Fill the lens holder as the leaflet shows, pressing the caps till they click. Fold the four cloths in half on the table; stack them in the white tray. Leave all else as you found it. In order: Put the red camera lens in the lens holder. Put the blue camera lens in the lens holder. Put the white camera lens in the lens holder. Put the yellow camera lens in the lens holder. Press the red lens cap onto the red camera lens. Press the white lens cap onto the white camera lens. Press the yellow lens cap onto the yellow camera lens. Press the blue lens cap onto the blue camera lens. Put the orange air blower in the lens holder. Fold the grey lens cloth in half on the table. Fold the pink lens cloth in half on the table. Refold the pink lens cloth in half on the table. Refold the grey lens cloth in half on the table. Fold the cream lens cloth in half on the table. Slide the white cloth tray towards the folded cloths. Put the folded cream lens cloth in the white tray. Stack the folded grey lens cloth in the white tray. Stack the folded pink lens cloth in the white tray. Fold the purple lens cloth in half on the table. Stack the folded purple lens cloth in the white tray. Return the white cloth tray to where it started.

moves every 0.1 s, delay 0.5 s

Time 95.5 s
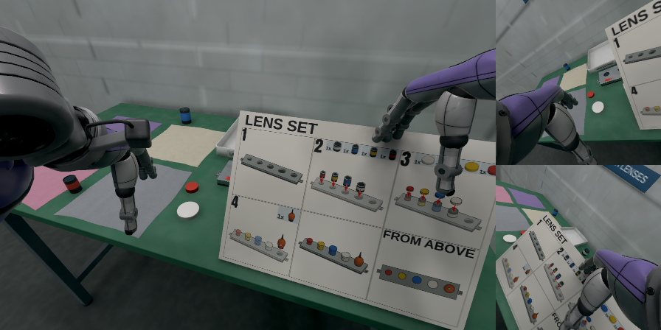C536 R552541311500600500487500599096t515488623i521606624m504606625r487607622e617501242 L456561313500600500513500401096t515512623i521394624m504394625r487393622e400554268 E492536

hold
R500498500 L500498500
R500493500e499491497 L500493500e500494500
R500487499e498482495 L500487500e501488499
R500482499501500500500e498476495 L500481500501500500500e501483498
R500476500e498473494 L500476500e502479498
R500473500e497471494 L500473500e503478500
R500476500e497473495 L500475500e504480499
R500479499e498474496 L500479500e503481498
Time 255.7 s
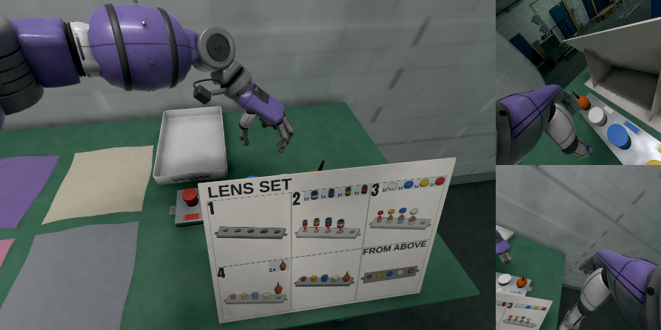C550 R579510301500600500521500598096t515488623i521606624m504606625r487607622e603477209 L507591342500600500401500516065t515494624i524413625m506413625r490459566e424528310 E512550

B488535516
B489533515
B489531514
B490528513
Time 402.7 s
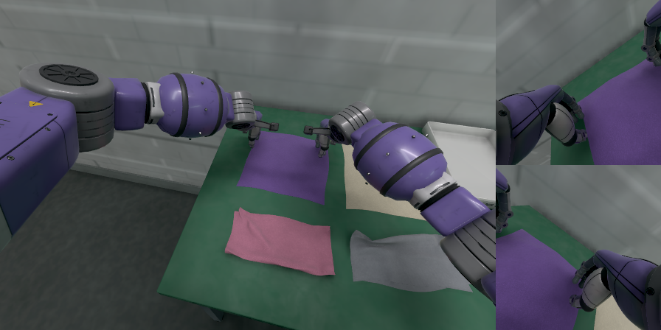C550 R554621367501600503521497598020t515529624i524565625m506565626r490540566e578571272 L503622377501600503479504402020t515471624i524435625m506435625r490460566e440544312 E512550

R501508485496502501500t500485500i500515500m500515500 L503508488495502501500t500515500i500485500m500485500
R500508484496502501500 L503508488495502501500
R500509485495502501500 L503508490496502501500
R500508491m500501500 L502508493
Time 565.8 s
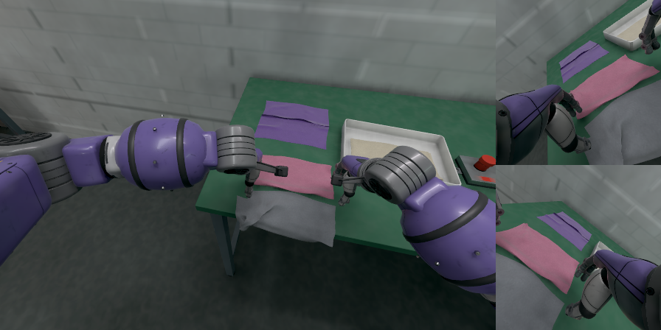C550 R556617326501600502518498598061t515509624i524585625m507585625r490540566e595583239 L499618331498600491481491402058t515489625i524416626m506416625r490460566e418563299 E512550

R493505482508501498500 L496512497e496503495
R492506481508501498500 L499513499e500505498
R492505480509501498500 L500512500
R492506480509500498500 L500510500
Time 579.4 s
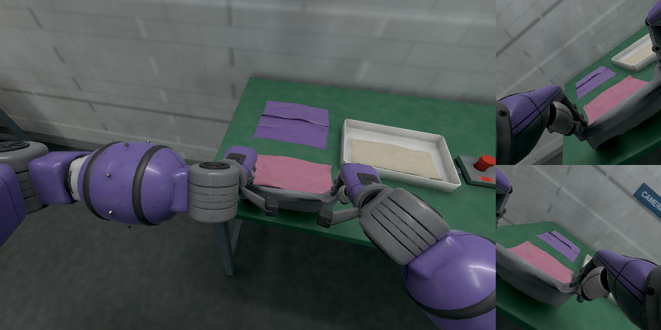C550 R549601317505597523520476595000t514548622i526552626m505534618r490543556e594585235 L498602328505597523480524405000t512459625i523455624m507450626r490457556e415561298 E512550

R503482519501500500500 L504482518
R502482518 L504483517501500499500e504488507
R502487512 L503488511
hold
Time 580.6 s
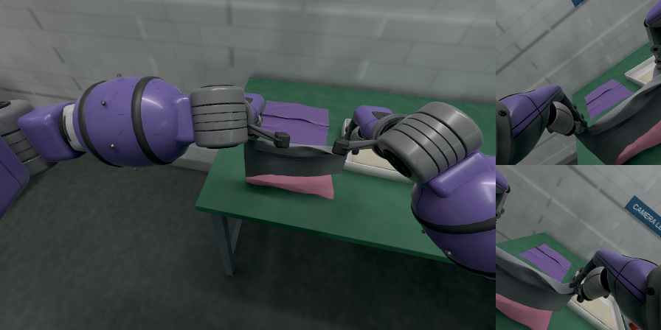C550 R552583332506596527520472594000t514548622i526552626m505534618r490543556e593579250 L501583342506596527480527406000t512459625i523455624m507450626r490457556e418552303 E512550

hold
hold
hold
hold
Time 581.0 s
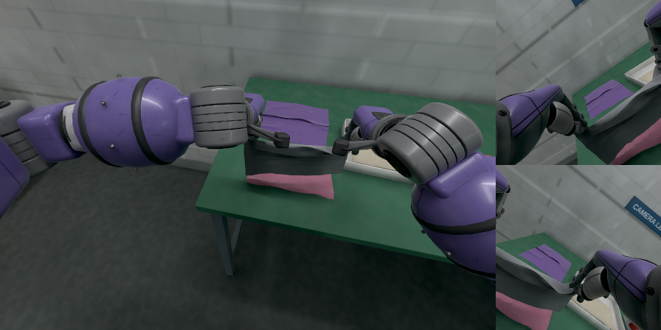C550 R552583332506596527520472594000t514548622i526552626m505534618r490543556e593579250 L501583342506596527480527406000t512459625i523455624m507450626r490457556e418552303 E512550

hold
hold
hold
B501499500
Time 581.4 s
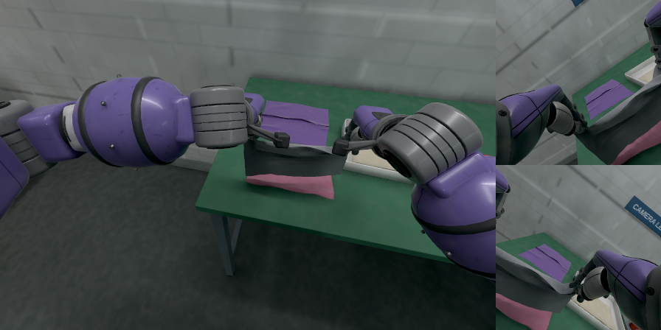C550 R552583332506596527520472594000t514548622i526552626m505534618r490543556e593579250 L501583342506596527480527406000t512459625i523455624m507450626r490457556e418552303 E512550

B503496499
B507491496
B512485494
B516480493
B519475491
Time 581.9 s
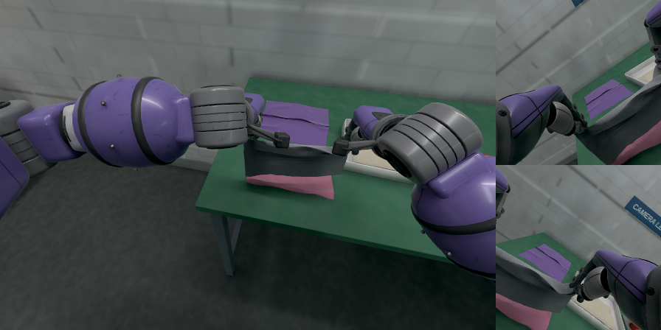C550 R552583332506596527520472594000t514548622i526552626m505534618r490543556e593579250 L501583342506596527480527406000t512459625i523455624m507450626r490457556e418552303 E512550

B521471489
L500500500 B524467488
B526466487
B528464487
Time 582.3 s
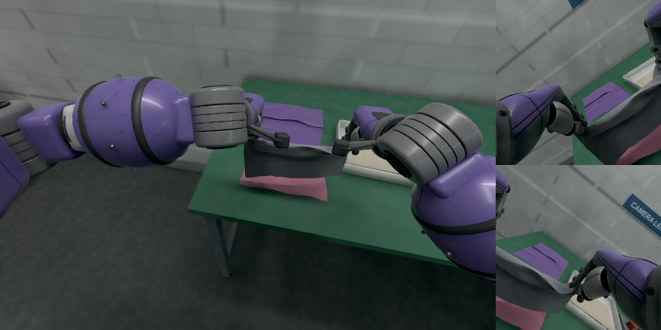C550 R552583332506596527520472594000t514548622i526552626m505534618r490543556e593579250 L501583342506596527480527406000t512459625i523455624m507450626r490457556e418552304 E512550

B528463487
B528464487
B527464486
B526465487
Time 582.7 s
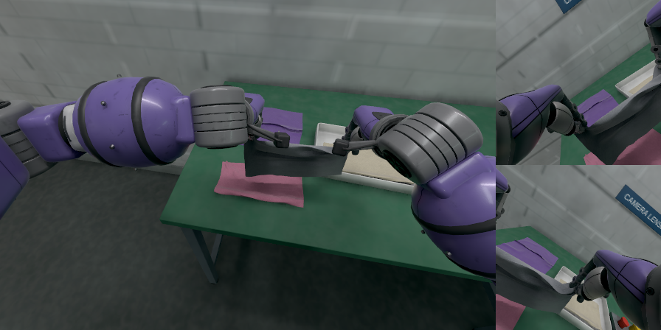C550 R552583332506596527520472594000t514548622i526552626m505534618r490543556e593579250 L501583343506596527480527406000t512459625i523455624m507450626r490457556e418552304 E512550

B524469488
B521473490
B518476491
B515480493
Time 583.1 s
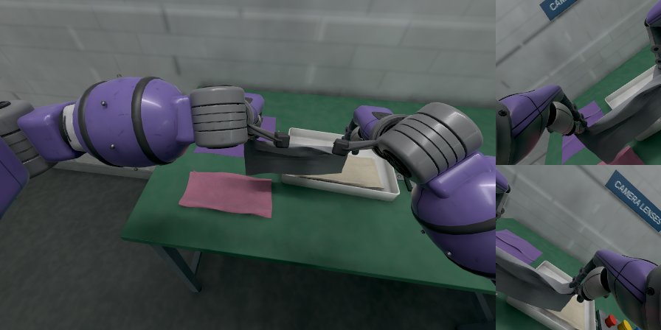C550 R552583332506596527520472594000t514548622i526552626m505534618r490543556e593579250 L501583343506596527480527406000t512459625i523455624m507450626r490457556e418552304 E512550

B511486494
B507491496
hold
hold
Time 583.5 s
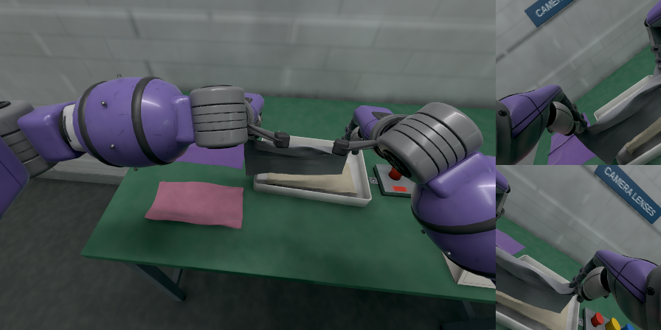C550 R552583332506596527520472594000t514548622i526552626m505534618r490543556e593579250 L501583342506596527480527406000t512459625i523455624m507450626r490457556e418552303 E512550

hold
hold
hold
hold
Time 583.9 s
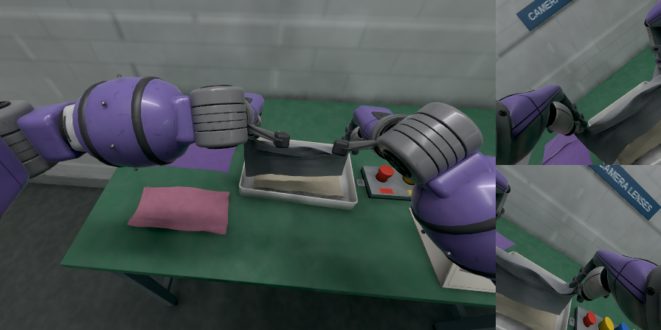C550 R552583332505596527520472594000t514548622i526552626m505534618r490543556e592579250 L501583342506596527480527406000t512459625i523455624m507450626r490457556e417552303 E512550

hold
hold
hold
hold
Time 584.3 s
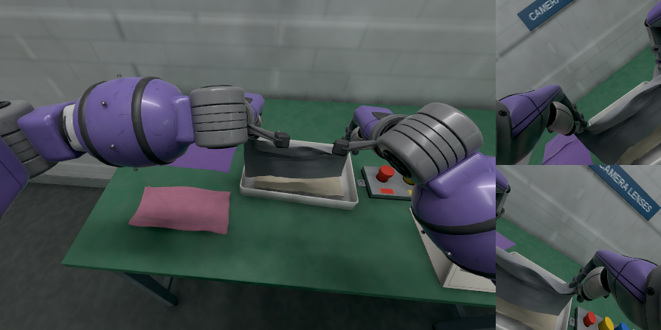C550 R552583332506596527520472594000t514548622i526552626m505534618r490543556e593579250 L501583343506596527480527406000t512459625i523455624m507450626r490457556e417552303 E512550

hold
hold
hold
R504501514 L504500514
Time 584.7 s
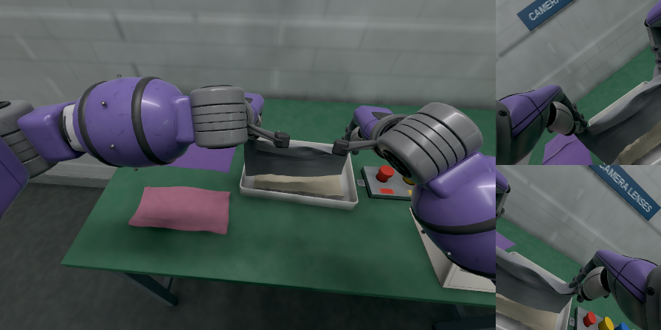C550 R552583332506596527520472594000t514548622i526552626m505534618r490543556e593579250 L501583343506596527480527406000t512459625i523455624m507450626r490457556e418552303 E512550

R508501529500499500500 L507499528501499500500
R509501535501499500500 L508500534
R509502534 L509500533
R509502534501499500500 L509500532501499500500e514496507
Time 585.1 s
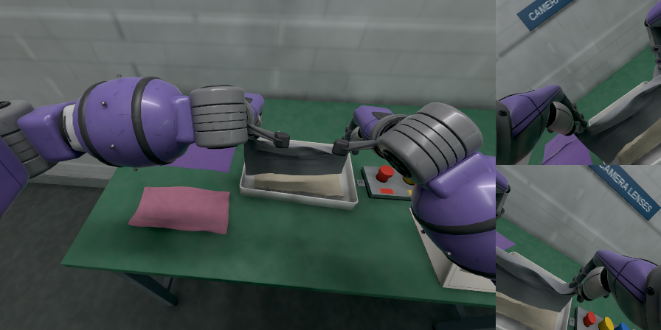C550 R552583332506596527520472594000t514548622i526552626m505534618r490543556e593579250 L501583343506596527480527406000t512459625i523455624m507450626r490457556e418552303 E512550

R510502534501499500500 L510500532e516495507
R510503533 L510500532e516497507
R511502534502499500500 L510499533502499500500e517497506
R510502533 L510500532
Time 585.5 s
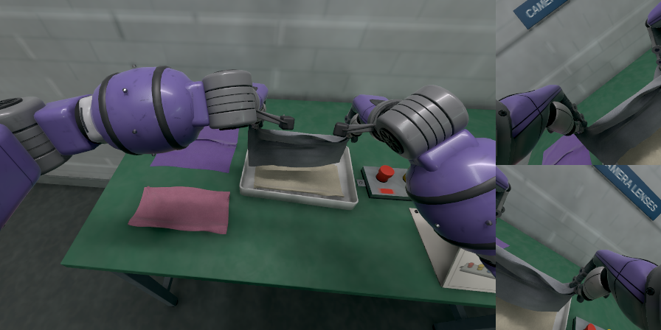C550 R556584345506596528519472594000t514548622i526552626m505534618r490543556e590577255 L505583355506596527481528406000t512459625i523455624m507450626r490457556e422551305 E512550

R510499533 L510499532
R510501533501499499500 L509501532501499499500
R510501533 L509500532
R509502533501499500500 L509501532502499500500
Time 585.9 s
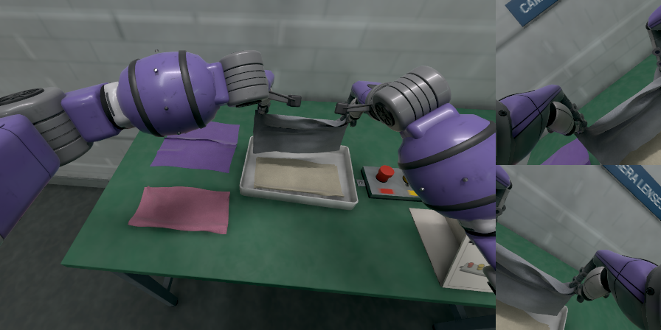C550 R560585360505596528518471594000t514548622i526552626m505534618r490543556e587574262 L509583369505596528482528406000t512459625i523455624m507450626r490457556e430550309 E512550

R508503531 L509502530
R505510519 L506509517e514499502
R502517506 L502515504
R500521499 L500518498
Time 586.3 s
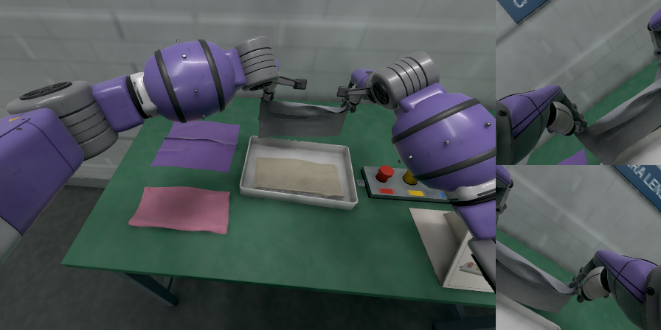C550 R565585376505596529516470594000t514548622i526552626m505534618r490543556e583570270 L514584385505596529484529406000t512459625i523455624m507450626r490457556e439549311 E512550

R500520499501500500500 L500518498
R500521499e500506495 L500519498
R500521498 L500520497
R500517493 L498516492500500500500
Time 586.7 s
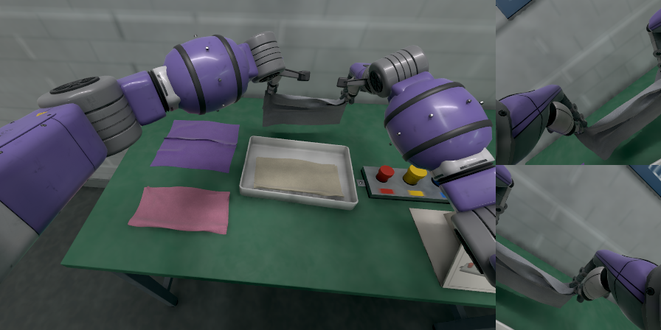C550 R567589382505595529516470594000t514548622i526552626m505534618r490543556e579567274 L515587391505595530484530406000t512459625i523455624m507449626r490457556e446549311 E512550

R498514488499500500500 L497514486498500500500
R498510485498500500500 L496512483498500500500
R498510484497500501500 L497512482497500501500
R498510485497500501500 L497511483
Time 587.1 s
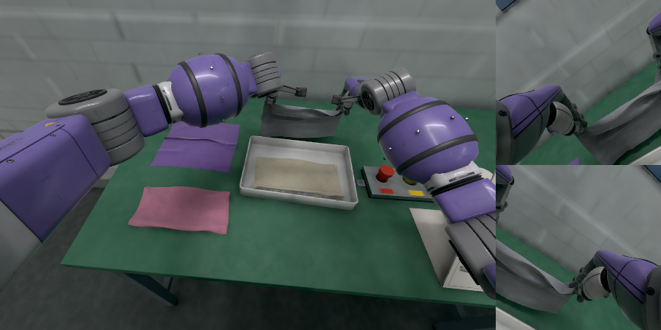C550 R567598382505595530516469594000t514548622i526552626m505534618r490543556e579570272 L515595390505595530484531406000t512459625i523455624m507449626r490457556e446553310 E512550

R497510485497500500500 L498511483498500500500
R497508484497500500500 L497510483497500500500e492502498
R498508483496500501500 L498508483496500501500
R498507484496500501500 L497508482495500501500
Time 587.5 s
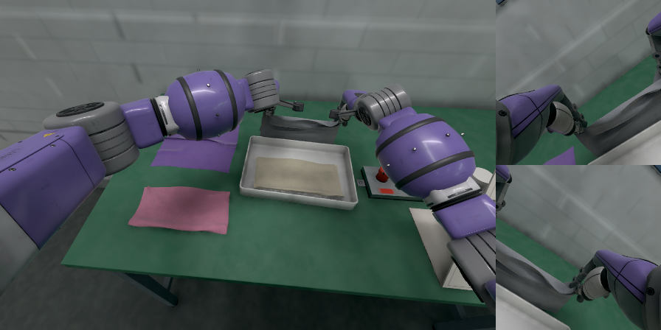C550 R566603376505596528516472595000t514548622i526552626m505534618r490543556e580574268 L514601383504596528484528405000t512459625i523455624m507449626r490457556e442556309 E512550

R498507484496500501500 L497509482495500501500
R497506484496500501500 L496508482496500501500
R497506483496500501500 L497507482496500501500
R496505484495500500500 L497507482496500501500
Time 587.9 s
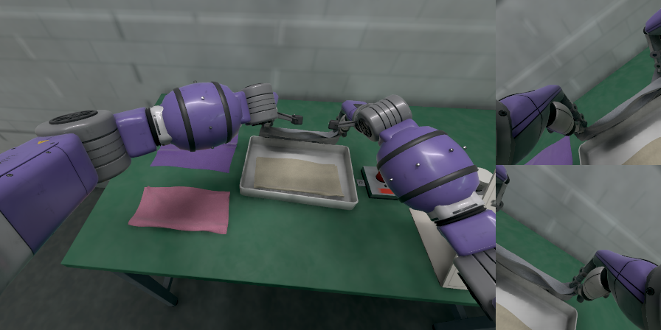C550 R565608368504597522516477596000t514548622i526552626m505534618r490543556e582577263 L513606375504597523484523404000t512459625i523455624m507449626r490457556e439558308 E512550

R497507484495500500500 L497507483495500501500
R497507486496500501500 L498507485495500500500
R498506487496500501500 L499507487496500500500
R498506488495500501500e505499497 L498508487495500501500e498499500
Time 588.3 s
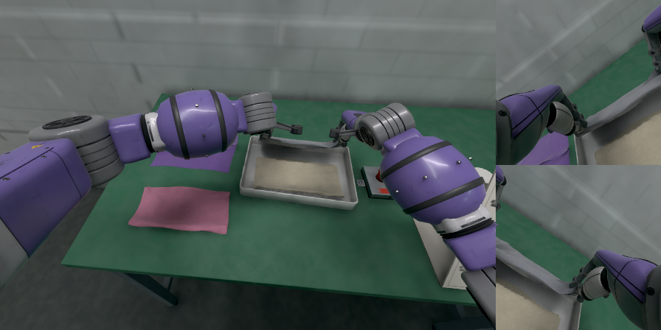C550 R563610362503598518516482597000t514548622i526552626m505534618r490543556e584579260 L512609368503598518484518403000t512459625i523455624m507449626r490457556e436560306 E512550

R498507489495500501500 L498508488495500501500
R499507490495500501500 L498507489495500501500
R499507489495500501500 L498508487495500501500
R499506490495500501500 L498507488495500501500
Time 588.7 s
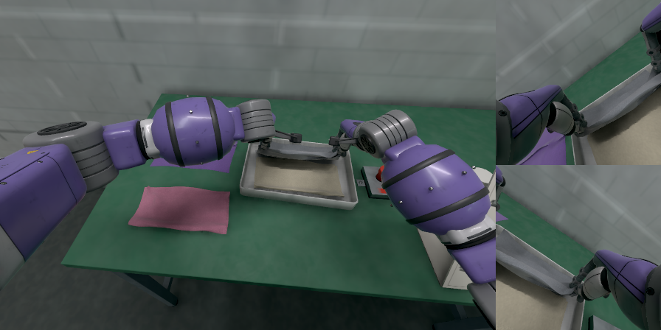C550 R562613355502599512517488598000t514548622i526552626m505534618r490543556e586581257 L511612361502599511484512402000t512459625i523455624m507449626r490457556e434562305 E512550

R498506489495500501500 L498508488495500501500
R498506491496500500500 L498507490496500501500
R499507492496500500500 L499507491496500501500
R499507492496500501500 L499507492496500501500
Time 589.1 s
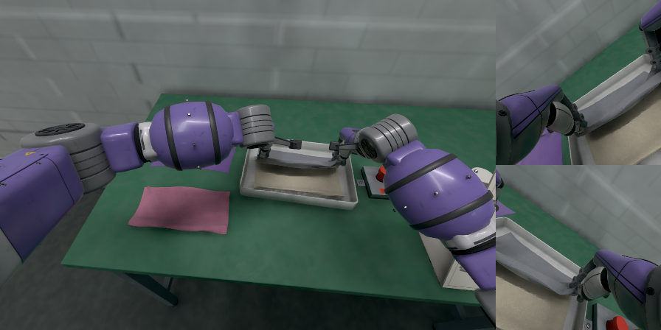C550 R561616350501600504517496598000t514549622i526552626m505534618r490543556e587580255 L510615355501600504484504401000t512458625i523455624m507449626r490457556e433562305 E512550

R499508492496500501500 L499507492496500500500
R499507492496500500500 L499507492496500500500
R499507492497500500500 L499507492497500501500
R499507493497500501500 L499507492497500501500
